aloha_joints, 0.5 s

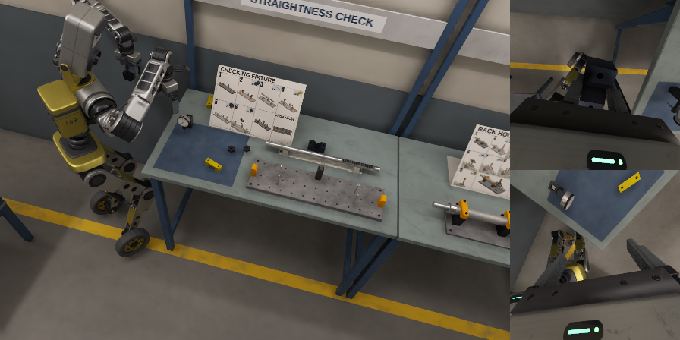R joints 10 125 28 114 -40 105 -143, 264 -306 324, 0 0 -100, 0 -100 0, 110. L joints 126 42 -103 130 -62 83 -69, 295 125 165, 0 0 -100, 48 -88 0, 40. Torso joints 371. Base. Camera -215 -1346 1348, 43 44 -79, 79 -61 8
[2.203, 0.737, -1.796, 2.267, -1.081, 1.447, -1.200, 0.36, 0.182, 2.188, 0.480, 1.992, -0.706, 1.826, -2.502, 1.00, 0.371, 0.000, 0.000, 0.000]

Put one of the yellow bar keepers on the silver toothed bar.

[2.207, 0.737, -1.791, 2.265, -1.075, 1.451, -1.200, 0.27, 0.205, 2.097, 0.434, 2.009, -0.677, 1.793, -2.504, 1.00, 0.372, 0.000, 0.000, 0.000]
